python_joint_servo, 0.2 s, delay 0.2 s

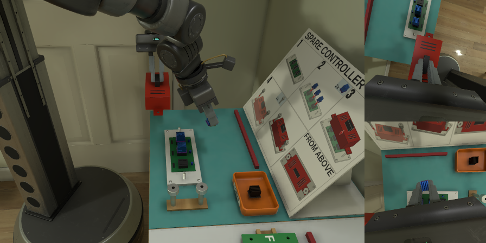R joints 79 16 -115 88 -42 -24 -58, 573 -70 912, 34 22 -92, 55 -83 0, 17. L joints 55 26 -85 118 -64 -40 -84, 384 45 930, 16 -41 -90, -92 -38 1, 13. Torso joints 887. Base. Camera 683 -672 1354, -24 76 -60, 95 31 2
right.servo_j([1.376, 0.278, -2.002, 1.538, -0.730, -0.418, -1.004])
right.gripper.move(0.017)
left.servo_j([0.956, 0.457, -1.491, 2.067, -1.123, -0.696, -1.463])
left.gripper.move(0.013)
torso.move(0.887)
base.move(0.000, 0.000, 0.000)

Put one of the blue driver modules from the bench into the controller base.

right.servo_j([1.339, 0.451, -2.031, 1.735, -0.704, -0.575, -0.904])
right.gripper.move(0.000)
left.servo_j([0.956, 0.458, -1.490, 2.067, -1.122, -0.695, -1.464])
left.gripper.move(0.000)
